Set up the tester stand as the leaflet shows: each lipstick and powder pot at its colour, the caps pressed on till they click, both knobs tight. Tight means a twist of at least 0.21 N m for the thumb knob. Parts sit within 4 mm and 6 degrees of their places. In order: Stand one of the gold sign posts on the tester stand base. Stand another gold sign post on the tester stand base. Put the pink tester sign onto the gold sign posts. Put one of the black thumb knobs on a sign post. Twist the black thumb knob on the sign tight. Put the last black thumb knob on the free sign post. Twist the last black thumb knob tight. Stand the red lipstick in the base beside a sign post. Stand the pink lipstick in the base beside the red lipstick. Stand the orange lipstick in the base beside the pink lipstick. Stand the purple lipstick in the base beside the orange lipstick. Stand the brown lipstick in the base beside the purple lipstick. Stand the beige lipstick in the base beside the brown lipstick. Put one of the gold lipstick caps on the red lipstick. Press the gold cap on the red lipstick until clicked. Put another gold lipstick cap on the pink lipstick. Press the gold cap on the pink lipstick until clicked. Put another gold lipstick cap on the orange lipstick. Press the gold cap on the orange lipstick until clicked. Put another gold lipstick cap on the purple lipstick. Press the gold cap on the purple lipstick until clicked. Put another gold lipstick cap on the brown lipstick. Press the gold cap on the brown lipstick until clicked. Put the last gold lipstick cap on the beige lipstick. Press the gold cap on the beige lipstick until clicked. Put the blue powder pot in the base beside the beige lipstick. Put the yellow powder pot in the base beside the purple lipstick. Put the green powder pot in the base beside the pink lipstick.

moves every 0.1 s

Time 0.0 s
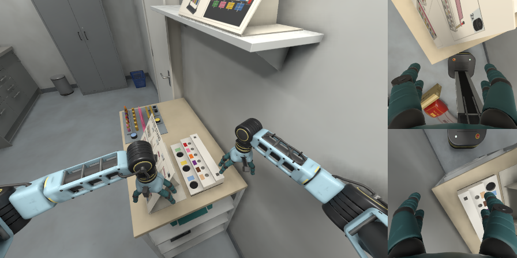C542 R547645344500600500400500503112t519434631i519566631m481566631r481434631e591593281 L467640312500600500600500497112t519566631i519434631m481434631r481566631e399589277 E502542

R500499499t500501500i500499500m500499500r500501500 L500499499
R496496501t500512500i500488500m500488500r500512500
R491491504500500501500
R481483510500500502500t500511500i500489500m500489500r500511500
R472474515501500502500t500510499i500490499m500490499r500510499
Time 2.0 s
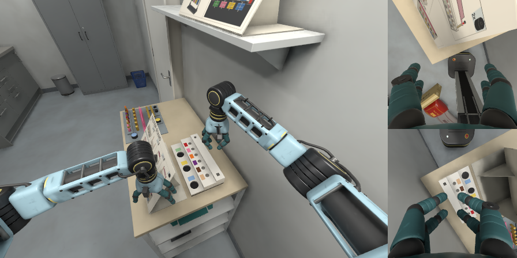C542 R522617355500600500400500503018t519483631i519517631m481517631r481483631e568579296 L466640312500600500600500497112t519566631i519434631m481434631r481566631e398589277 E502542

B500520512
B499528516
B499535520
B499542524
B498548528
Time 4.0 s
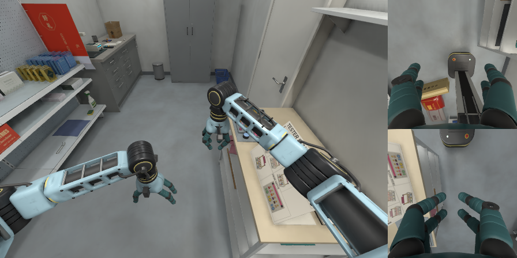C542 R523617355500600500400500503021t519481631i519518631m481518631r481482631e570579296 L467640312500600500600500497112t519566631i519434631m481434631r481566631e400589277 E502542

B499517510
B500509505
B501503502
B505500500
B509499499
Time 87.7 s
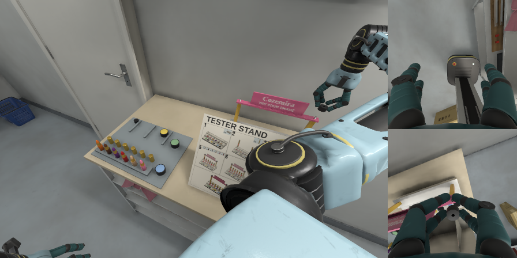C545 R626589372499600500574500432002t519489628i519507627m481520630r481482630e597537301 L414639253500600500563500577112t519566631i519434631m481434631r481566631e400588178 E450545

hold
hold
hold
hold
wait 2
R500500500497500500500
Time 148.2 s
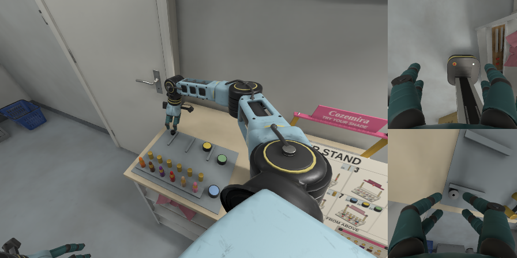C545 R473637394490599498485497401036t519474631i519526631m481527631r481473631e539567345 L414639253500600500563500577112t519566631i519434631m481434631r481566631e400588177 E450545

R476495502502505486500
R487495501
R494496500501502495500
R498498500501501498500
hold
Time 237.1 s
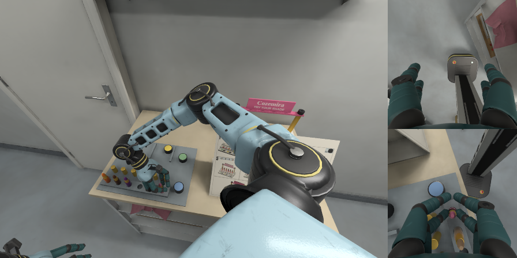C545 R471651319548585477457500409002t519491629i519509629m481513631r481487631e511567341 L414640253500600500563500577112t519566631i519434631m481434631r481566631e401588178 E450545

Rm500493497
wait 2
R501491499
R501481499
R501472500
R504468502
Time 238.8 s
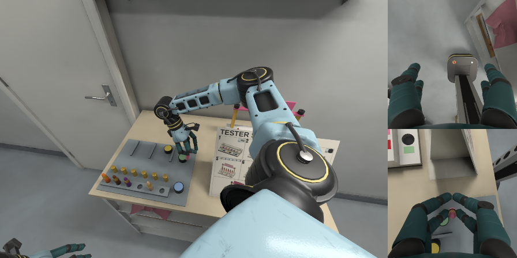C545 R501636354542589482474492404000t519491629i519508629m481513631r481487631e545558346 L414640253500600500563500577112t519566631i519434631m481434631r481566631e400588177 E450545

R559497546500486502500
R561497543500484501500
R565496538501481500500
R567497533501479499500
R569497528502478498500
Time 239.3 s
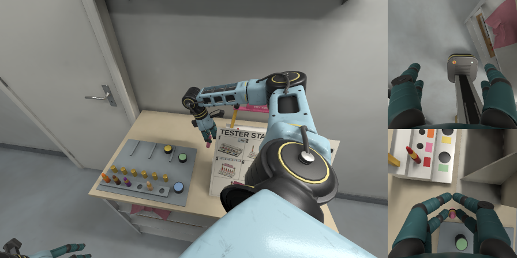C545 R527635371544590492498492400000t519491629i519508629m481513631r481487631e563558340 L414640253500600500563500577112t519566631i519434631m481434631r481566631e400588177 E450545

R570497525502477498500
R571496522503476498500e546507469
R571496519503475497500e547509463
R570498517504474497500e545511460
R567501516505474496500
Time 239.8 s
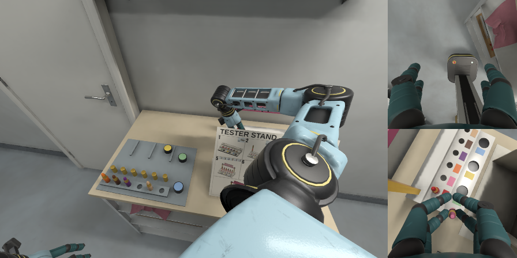C545 R555633381545589510531495405000t519491629i519508629m481513631r481487631e582560327 L414639253500600500563500577112t519566631i519434631m481434631r481566631e400588177 E450545

R560505521506475496500
R553509526506477496500
R539511528506481497500
R527512525505485497500e504502494
R515508517504490498500
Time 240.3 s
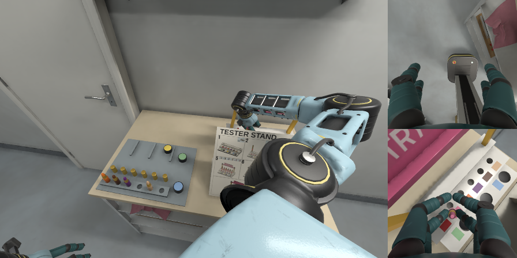C545 R573638391543586528556499417000t519491629i519508629m481513631r481487631e591561318 L414639253500600500563500577112t519566631i519434631m481434631r481566631e400588178 E450545

R507504510
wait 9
R500499498
hold
hold
hold
R500499499500500501500
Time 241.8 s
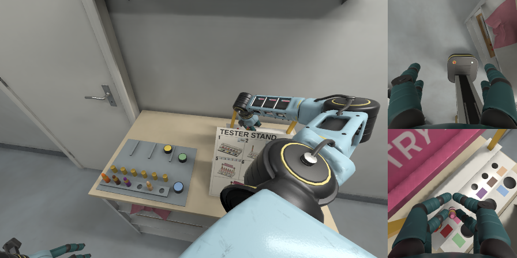C545 R574639393543585531559500419000t519491629i519508629m481513631r481487631e591562318 L414639253500600500563500577112t519566631i519434631m481434631r481566631e400588178 E450545

R501501500
R501503500
R501506499
R500507499
R499507499
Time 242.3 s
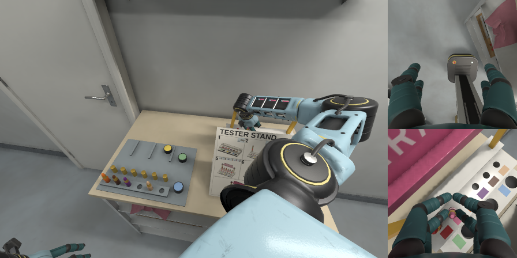C545 R574641393542585531559500419000t519491629i519508629m481513631r481487631e590562318 L414639253500600500563500577112t519566631i519434631m481434631r481566631e400588178 E450545

R500505499
hold
hold
hold
R500503499501500501500
R500508499
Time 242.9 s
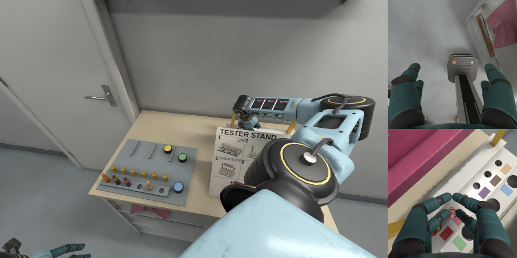C545 R574642394542585531559501419000t519491629i519508629m481513631r481487631e590562319 L414639253500600500563500577112t519566631i519434631m481434631r481566631e400588178 E450545

R500510499
R500509499
hold
hold
hold
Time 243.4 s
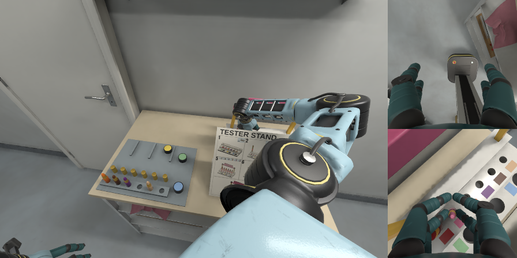C545 R574646394542585532559501419000t519491629i519508629m481513631r481487631e589562320 L414639253500600500563500577112t519566631i519434631m481434631r481566631e400588177 E450545

R500499498
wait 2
Rt500499501i500502500m500495498r500505498
Rt500494501i500507501m500500499r500500499
Rt500489502i500512502m500507500r500494500
Rt500488501i500513502m500509500r500492500
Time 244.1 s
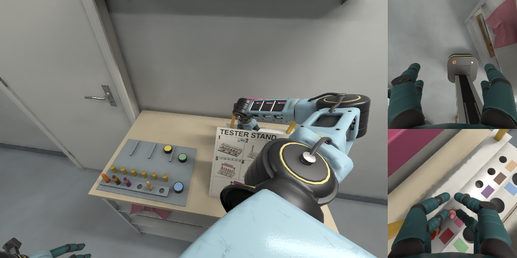C545 R574646394541585532559501419010t519486630i519513630m481515631r481485631e589562320 L414639253500600500563500577112t519566631i519434631m481434631r481566631e400588178 E450545

Rm500509500r500492500
Rm500505500r500495500
Ri500502500
hold
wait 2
R496491496
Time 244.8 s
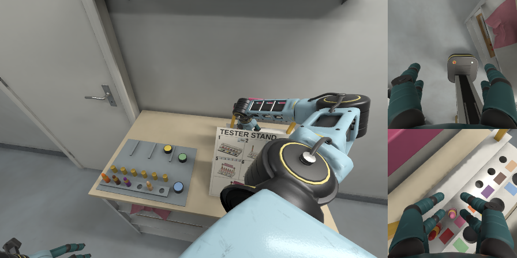C545 R574646394542585532559501419028t519478631i519522631m481522631r481478631e589562320 L414639253500600500563500577112t519566631i519434631m481434631r481566631e400588178 E450545

R491482492
R482471489500497500500
R474465486500494500500
R463458484499490499500e505501493
R455454483499487498500e503501496
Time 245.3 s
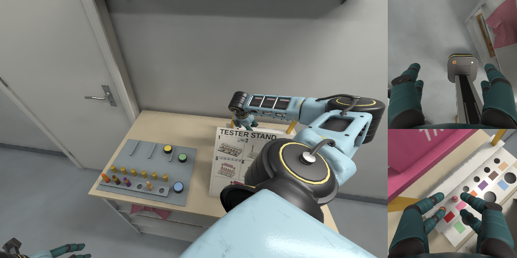C545 R564633389539585534565501424028t519478631i519522631m481522631r481478631e591561317 L414639253500600500563500577112t519566631i519434631m481434631r481566631e400588178 E450545

R449451482499484498500e499501501
R447450482499483498500e496498506
R445452482499482498500e492498511
R443455481499481498500e488498516
R440459480499480498500
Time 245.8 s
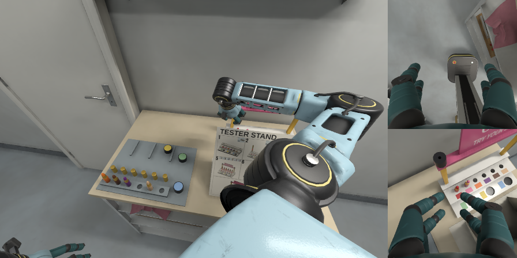C545 R542614382532585543581498442028t519478631i519522631m481522631r481478631e590561319 L414639253500600500563500577112t519566631i519434631m481434631r481566631e400588178 E450545

R438464479499479498500
R435470478499478498500
R433476477499477499500
R431483476499477499500
R430490475499476500500
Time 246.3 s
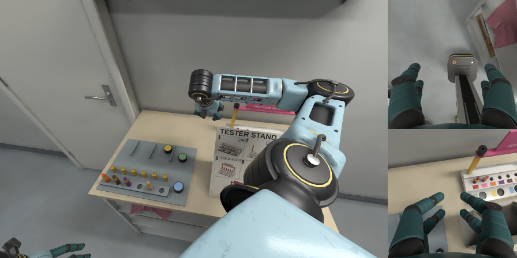C545 R515603374520584550595496470028t519478631i519522631m481522631r481478631e581558329 L414639253500600500563500577112t519566631i519434631m481434631r481566631e400588178 E450545

R430496475499476500500
R430501475499475500500
R430504474499475500500e454491525
R430507474499475500500e452491523
R430509473499476501500e450491520
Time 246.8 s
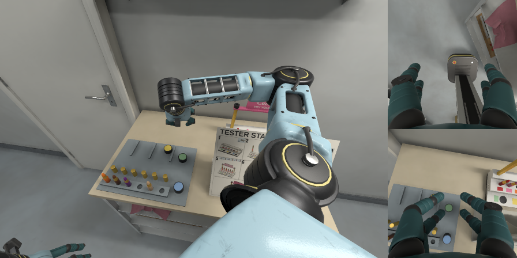C545 R486605364503585553600494503028t519478631i519522631m481522631r481478631e563555341 L414640253500600500563500577112t519566631i519434631m481434631r481566631e400588178 E450545

R431511473499476501500e446492516
R431512472499477501500
R432514472499477501500
R432515472498478501500
R433517471498478502500
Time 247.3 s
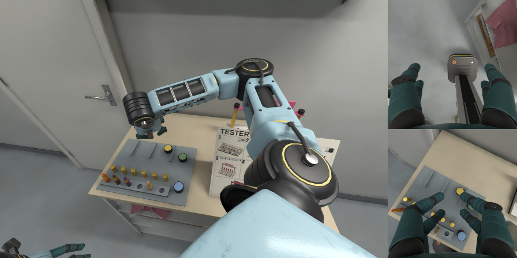C545 R458610354487586550594494534028t519478631i519522631m481522631r481478631e541552346 L414639253500600500563500577112t519566631i519434631m481434631r481566631e400588178 E450545

R434519471498478502500
R435521470498478502500
R437524470498479502500
R438527469499480502500e450510490
R441532469499481503500
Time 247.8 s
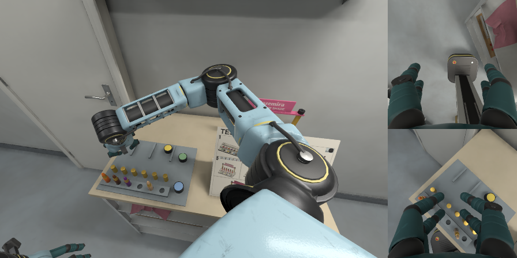C545 R431619342473587542580497559028t519478631i519522631m481522631r481478631e519556344 L414639253500600500563500577112t519566631i519434631m481434631r481566631e401588178 E450545

R444536469500482504500
R449541469500484504500
R454542471500486504500
R464537476500489504500
R475530481501492503500
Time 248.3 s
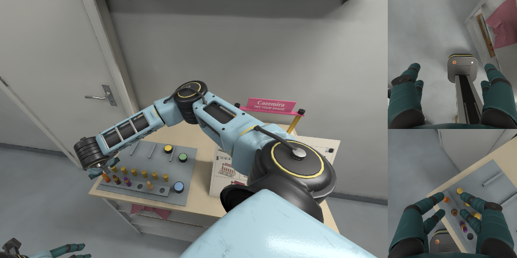C545 R412635331462586535567499574028t519478631i519522631m481522631r481478631e502564337 L414639253500600500563500577112t519566631i519434631m481434631r481566631e401588178 E450545

R486519488501495503500
R493510493
R498504497
hold
hold
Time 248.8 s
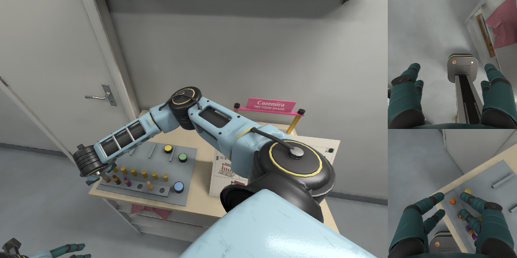C545 R409639329460585535565500576028t519478631i519522631m481522631r481478631e499567335 L414639253500600500563500577112t519566631i519434631m481434631r481566631e401588178 E450545

hold
hold
hold
R502499501
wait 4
R496511504500499500500
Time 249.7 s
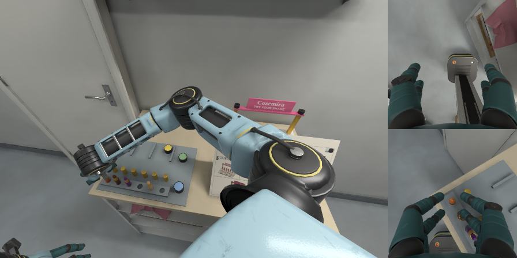C545 R409639329459585534565500576028t519478631i519522631m481522631r481478631e499567335 L414639253500600500563500577112t519566631i519434631m481434631r481566631e401588178 E450545

R490521508
R488527510
R489524510
R492518507
R495514505
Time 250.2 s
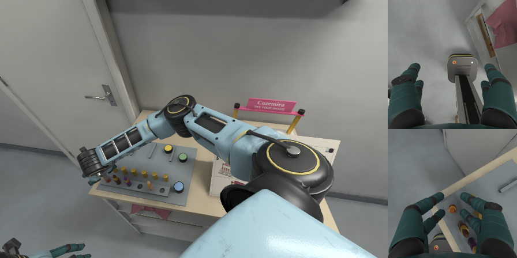C545 R405648332460585534564500577028t519478631i519522631m481522631r481478631e496572331 L414639253500600500563500577112t519566631i519434631m481434631r481566631e401588178 E450545

R498508503
R500504502
hold
hold
hold
R501501499t500511500i500489500m500488500r500512500
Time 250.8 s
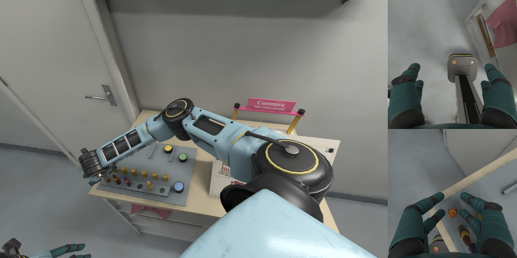C545 R404650333459585534564500577028t519478631i519522631m481522631r481478631e495573330 L414639253500600500563500577112t519566631i519434631m481434631r481566631e401588178 E450545

R500502499
Rt500504500i500496500m500496500r500504500
Rt500504499i500493498m500493498r500507498
Ri500494497m500493497r500506497
Rt500504499i500493498r500507498
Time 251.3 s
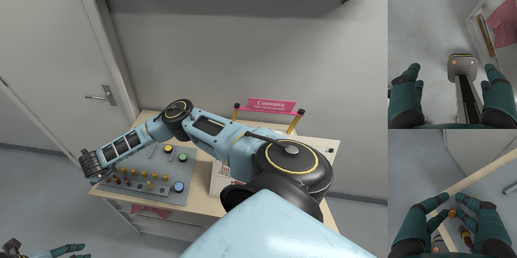C545 R403651333459585534564500577008t519488630i519511630m481514631r481486631e495574330 L414639253500600500563500577112t519566631i519434631m481434631r481566631e401588178 E450545

Ri500496499
Rr500506498
hold
hold
hold
hold
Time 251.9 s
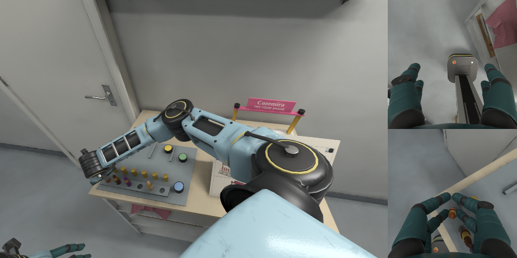C545 R403651333459585534564500577002t519490630i519508629m481514631r481487631e495574330 L414639253500600500563500577112t519566631i519434631m481434631r481566631e401588178 E450545

hold
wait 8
R502490500
R502480500
R501468500
R503461500
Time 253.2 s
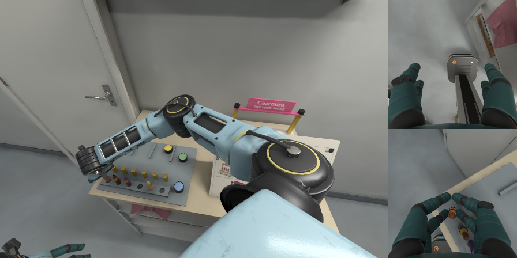C545 R404645333459585534564500577002t519490630i519508629m481514631r481487631e496571331 L414639253500600500563500577112t519566631i519434631m481434631r481566631e401588178 E450545

R509458503499502500500
R518459506499503500500e516477515
R532462512498506501500e530478521
R545463517498508502500e540479524
R555466521497511502500e551482525
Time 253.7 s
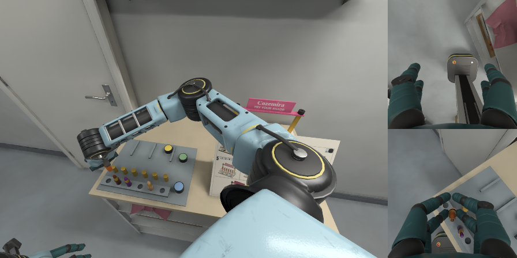C545 R414629337460584535569503572001t519490630i519507629m481514631r481487631e505562339 L414640253501600500563500577112t519566631i519434631m481434631r481566631e401588178 E450545

R560468523496512502500e555483522
R563471524496513502500e559486518
R564474524496513502500e561489514
R564476525497513502500e564491508
R564477525497514502500e563492503
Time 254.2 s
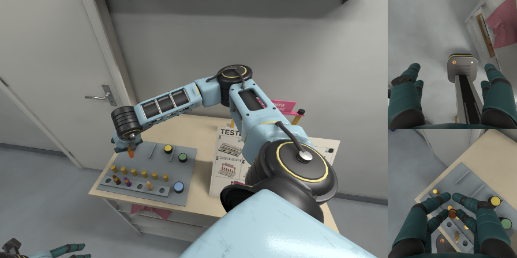C545 R439617347462585538580509559001t519490630i519507629m481514631r481487631e530556346 L414639253500600500563500577112t519566631i519434631m481434631r481566631e401588177 E450545

R565479526497515501500
R565480526496515500500
R565482528496516500500
R564482529497517499500
R564484530497518499500
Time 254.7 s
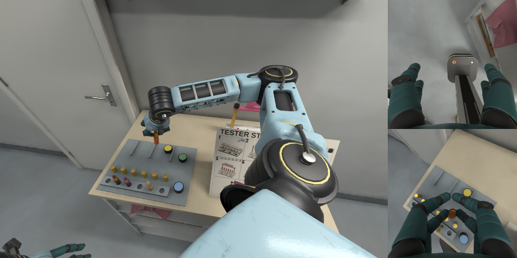C545 R463610358469586541590513542001t519490630i519507629m481514631r481487631e556555343 L414639253500600500563500577112t519566631i519434631m481434631r481566631e400588177 E450545

R564486531497519498500
R563489533497521497500
R563491534497522496500
R562493535497523496500
R563496534497524495500
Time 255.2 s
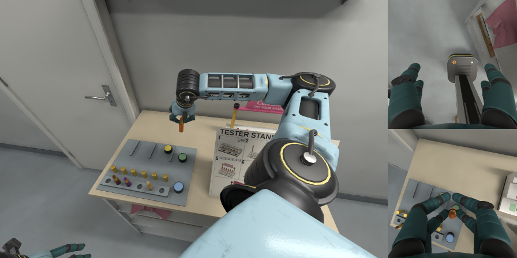C545 R491605373485589544599511511001t519490630i519507629m481514631r481487631e573556335 L414639253500600500563500577112t519566631i519434631m481434631r481566631e400588178 E450545

R565499531498524495500
R567502526498525495500
R569504519499524495500e524507478
R570506513499524496500e525509475
R571509507500523496500
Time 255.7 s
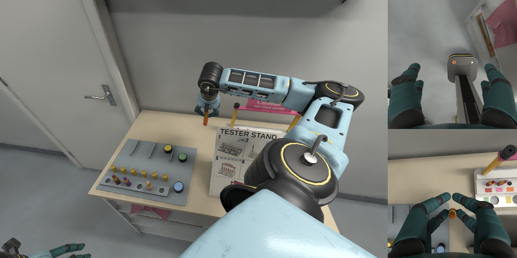C545 R518606383505590543597505478001t519490630i519507629m481514631r481487631e584558326 L414639253500600500563500577112t519566631i519434631m481434631r481566631e400588178 E450545

R571511502500523497500
R571514496500522497500
R571516491501521497500e525507463
R570518490501520497500
R568521490501520497500
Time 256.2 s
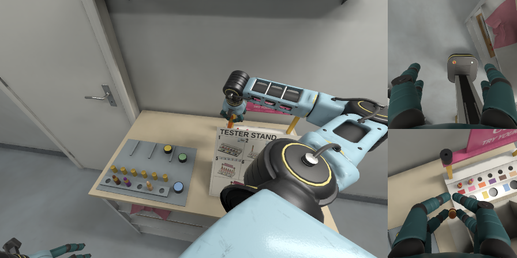C545 R545612382519590540588503453001t519490630i519507629m481514631r481487631e595561312 L414639253500600500563500577112t519566631i519434631m481434631r481566631e400588178 E450545

R567524495501520497500
R565528500502520497500
R562532507502519496500e505502488
R558537513502518496500e500504499
R552539520503517496500e495506510
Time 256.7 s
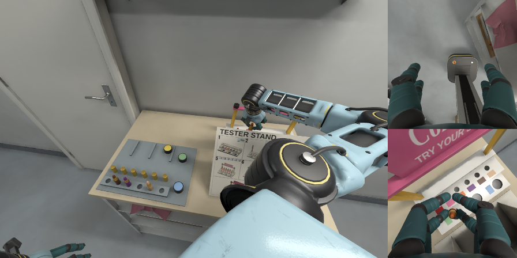C545 R573626384534588534570501429001t519490630i519507629m481514631r481487631e599562304 L414639253500600500563500577112t519566631i519434631m481434631r481566631e400588178 E450545

R545539524503515496500
R535533523503512496500
R524525519502508497500
R513515512502505498500
R506507505
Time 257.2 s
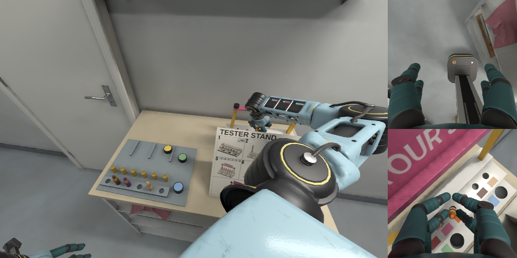C545 R586638392542585531559500419001t519490630i519507629m481514631r481487631e595563311 L414640253500600500563500577112t519566631i519434631m481434631r481566631e400588177 E450545

hold
hold
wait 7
R500498498
R499498498
hold
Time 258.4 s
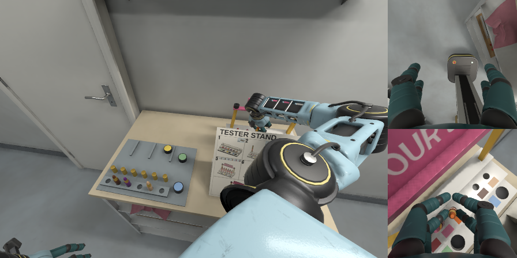C545 R586639392543585531559500419001t519490630i519507629m481514631r481487631e595563312 L414640253500600500563500577112t519566631i519434631m481434631r481566631e400588178 E450545

hold
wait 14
R502500498
R503501498501500501500
R503502498
R502502498
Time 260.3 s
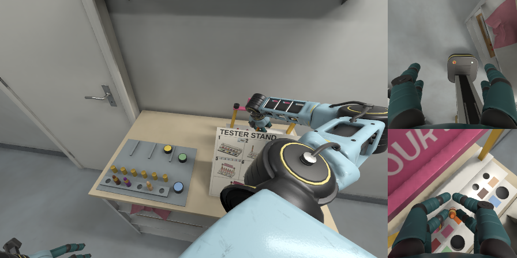C545 R586639392542585532559501419001t519490630i519507629m481514631r481487631e595563311 L414640253500600500563500577112t519566631i519434631m481434631r481566631e400588178 E450545

R501504498501500501500
R500506498
R500508499
R500508499
hold
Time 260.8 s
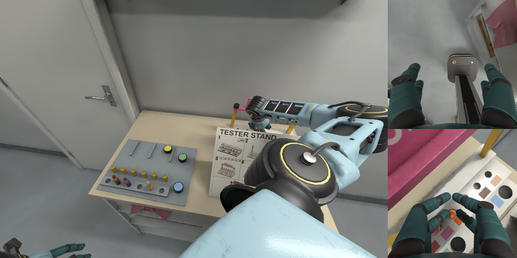C545 R586642392541585532559502419001t519490630i519507629m481514631r481487631e595563312 L414640253500600500563500577112t519566631i519434631m481434631r481566631e400588178 E450545

hold
R500500498
hold
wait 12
R500503498
R500507498e499504501
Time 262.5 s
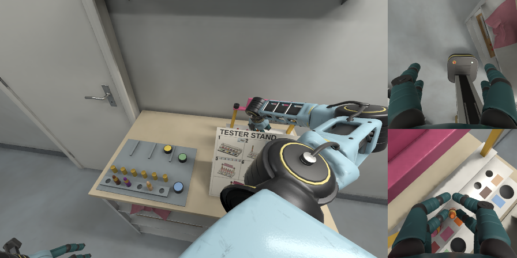C545 R586643392541585532559502419001t519490630i519507629m481514631r481487631e594563312 L414640253500600500563500577112t519566631i519434631m481434631r481566631e400588178 E450545

R500509499
R500508499
R500505499
hold
hold
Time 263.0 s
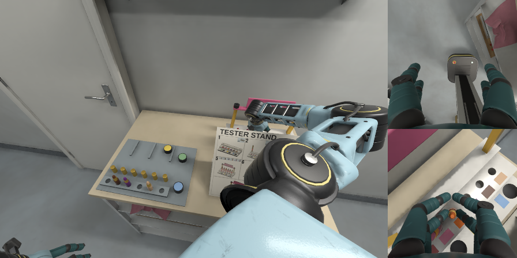C545 R586646392541585532559502419001t519490630i519507629m481514631r481487631e594564313 L414639253500600500563500577112t519566631i519434631m481434631r481566631e400588178 E450545

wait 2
Rt500498500i500503501m500497499r500503499
Rt500493501i500509502m500503500r500497500
Rt500489501i500514502m500508500r500492500
Rt500490501m500508500r500492500
Rm500507500r500493500
